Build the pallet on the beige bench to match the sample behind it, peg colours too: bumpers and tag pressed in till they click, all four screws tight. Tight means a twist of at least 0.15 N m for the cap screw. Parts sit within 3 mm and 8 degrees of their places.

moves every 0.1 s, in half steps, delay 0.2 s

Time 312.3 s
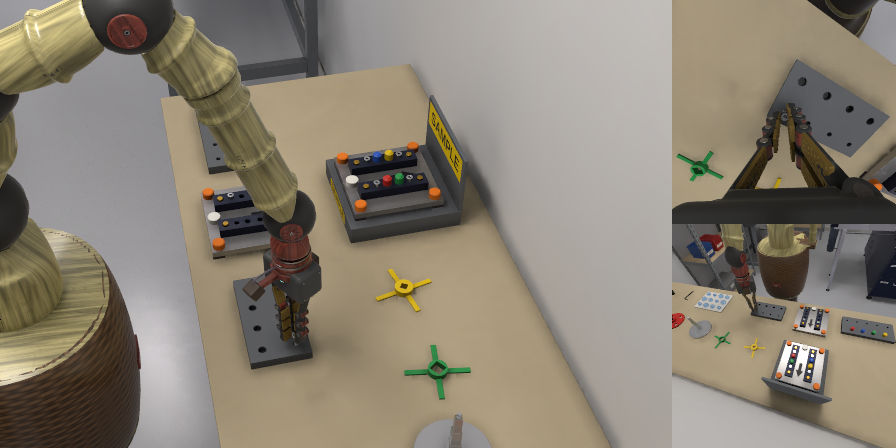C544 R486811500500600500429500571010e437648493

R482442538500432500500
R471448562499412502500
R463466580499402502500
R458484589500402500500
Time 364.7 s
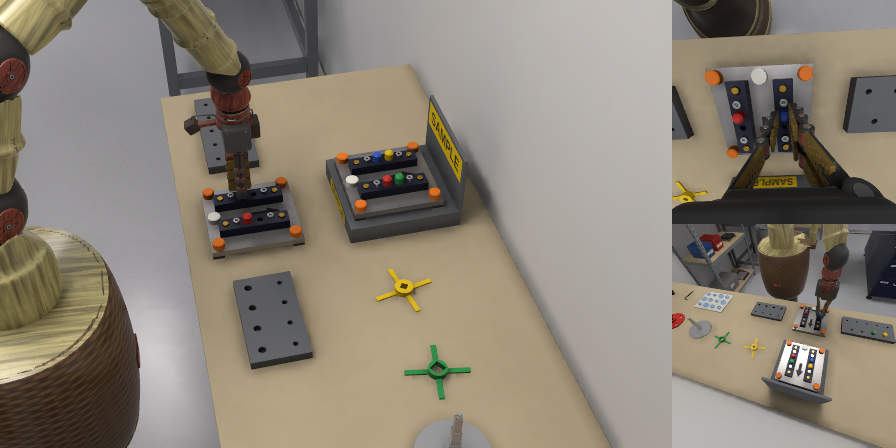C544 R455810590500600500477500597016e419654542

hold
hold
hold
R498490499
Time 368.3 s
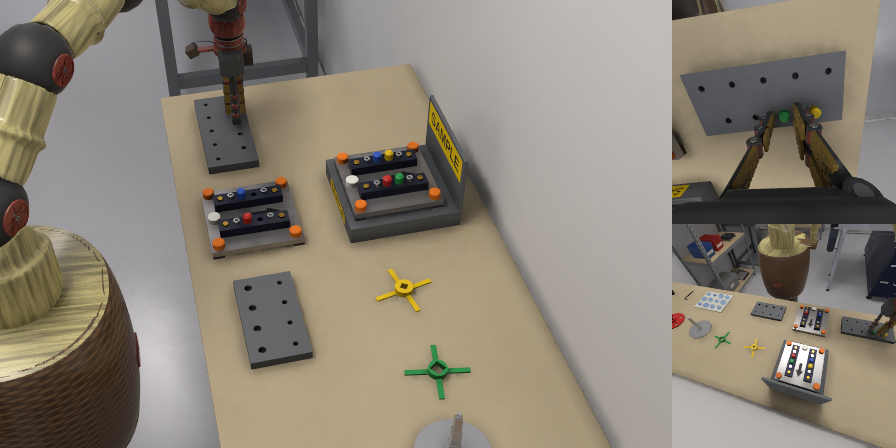C544 R447815660500600500486500599030e414687578

hold
R499496497
hold
hold
hold
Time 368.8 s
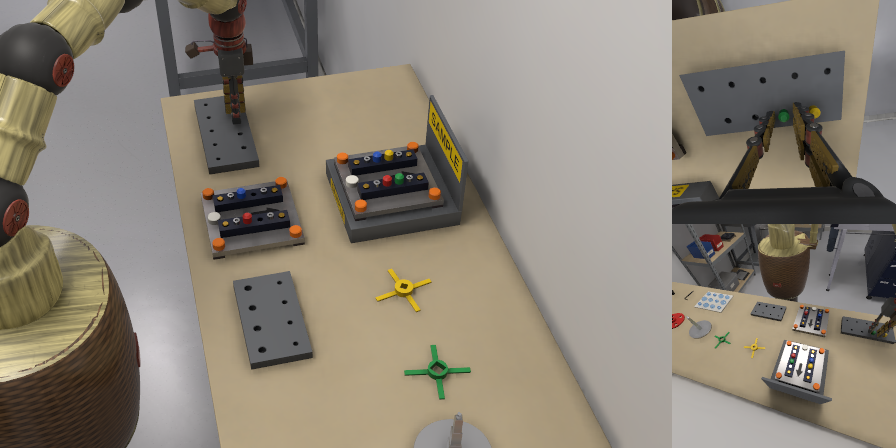C544 R447815660500600500486500599025e414687578

hold
hold
hold
hold
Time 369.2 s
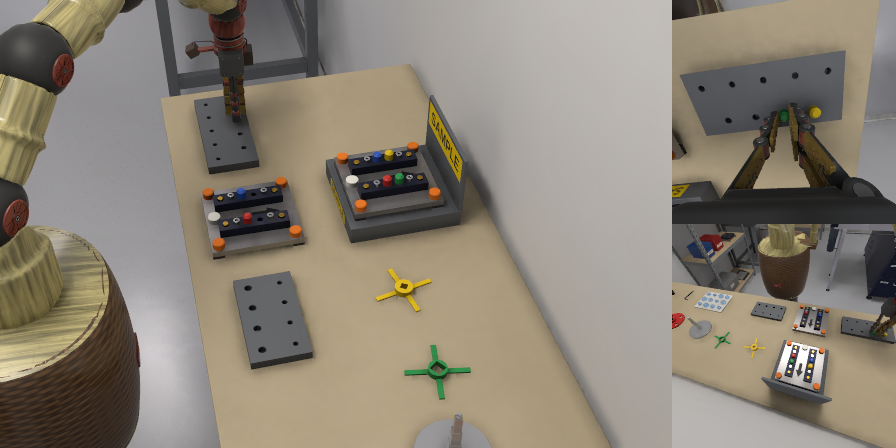C544 R447815660500600500486500599016e414687578

R498486496
R498470496
R499450495
R502434489
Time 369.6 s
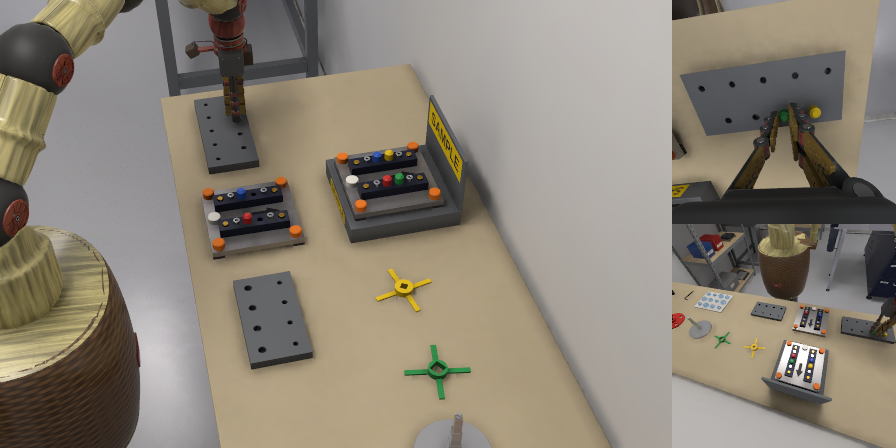C544 R447814660500600500486500599016e413685577

R505428468
R511430437
R518446409
R523468393
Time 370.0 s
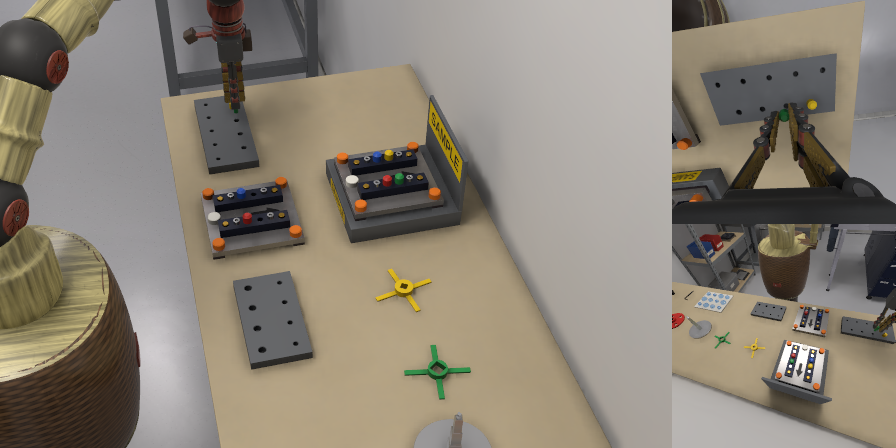C544 R448802656500600501486499599016e413673571

R523488384
R523496384
R523496384
R523496384
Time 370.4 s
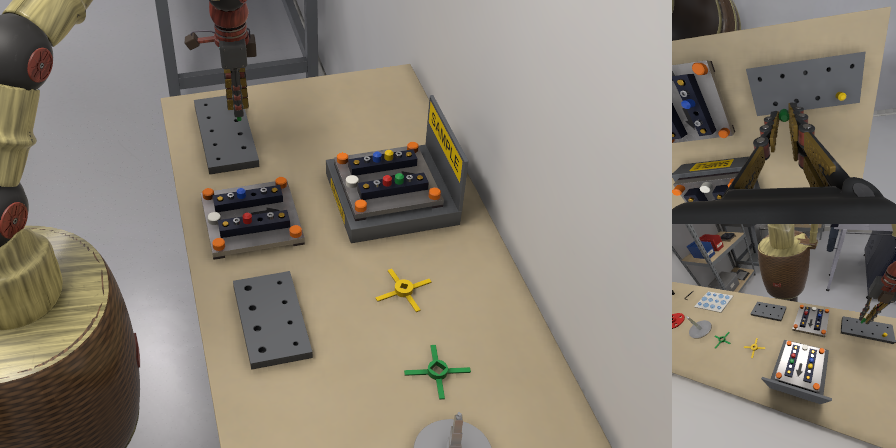C544 R453796634500600501486499599016e414661558

R523496384
R523498384498500499500
R523498384
R523496384
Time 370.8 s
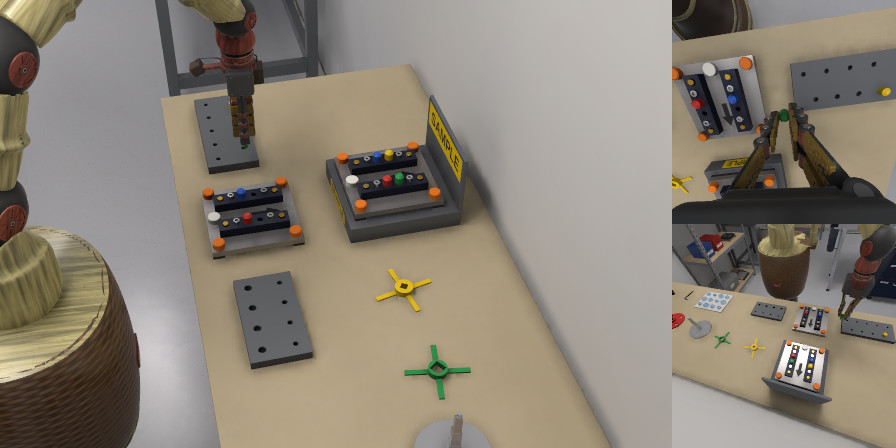C544 R458796611500600501486499599016e416652545

R523500384
R523506384
R520518398
R515528423
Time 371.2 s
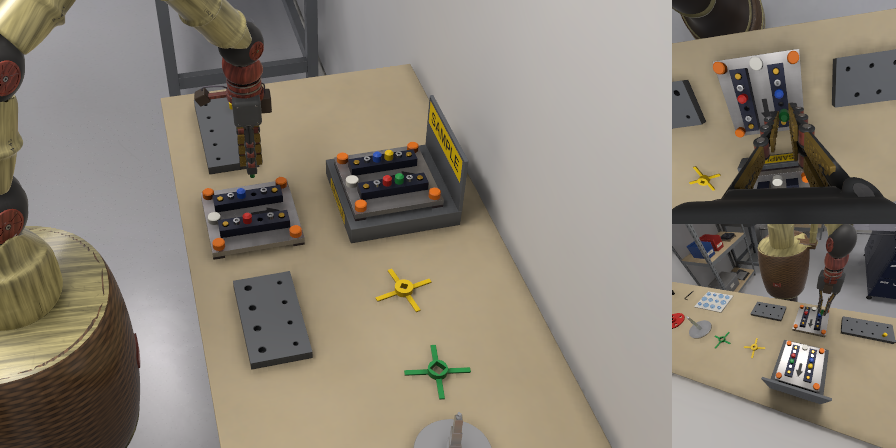C544 R463797587500600501486499599016e418647533

R509534452
R504530477
R501518491
R498506496
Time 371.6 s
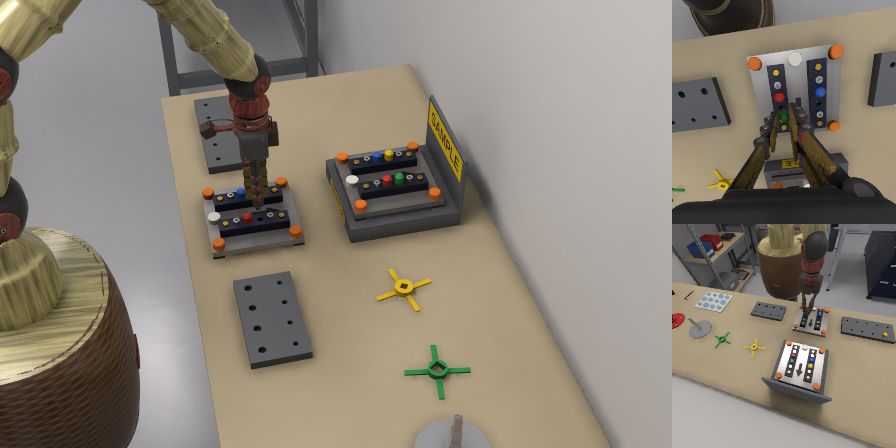C544 R466803574500600500486499599016e422649530

hold
hold
hold
R498500499
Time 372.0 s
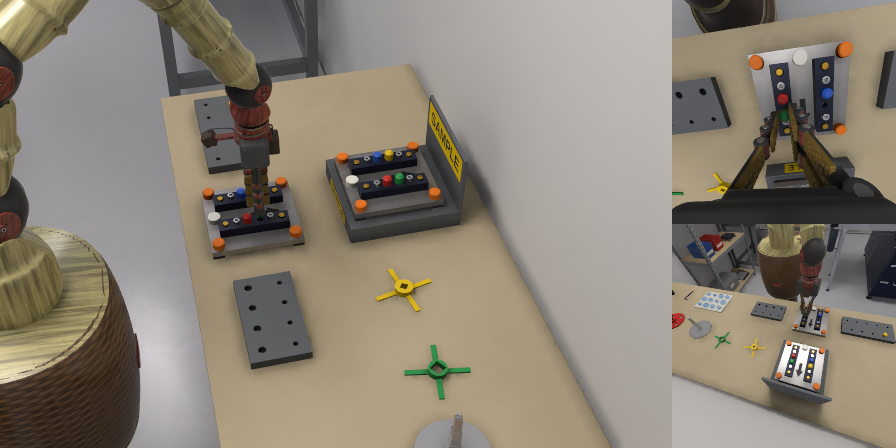C544 R466805573500600500486500599016e422649531

R498504499
R498508499
R499508497
R499508497
